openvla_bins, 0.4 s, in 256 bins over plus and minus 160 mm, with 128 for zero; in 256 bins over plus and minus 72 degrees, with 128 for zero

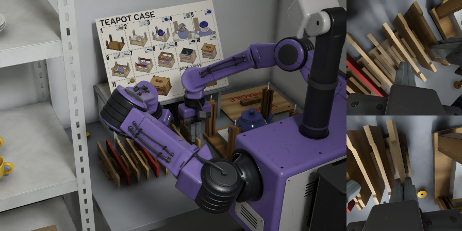R 68 69 1852, 1 86 51, 91 -22 35, 6. L -20 73 1830, 34 62 70, 89 1 -45, 0. Base. Camera 1133, 1 -84 -54

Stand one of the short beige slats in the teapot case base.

130 117 121 128 128 128 0 130 119 123 128 128 128 0 128 128 128
